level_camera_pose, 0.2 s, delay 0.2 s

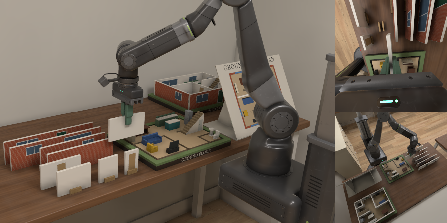R -105 522 1305, 0 100 0, -64 0 77, 7. Base. Camera 1460, 2 35 94, 100 -6 0
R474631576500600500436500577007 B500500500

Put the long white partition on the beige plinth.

R489628597500600500436500577000
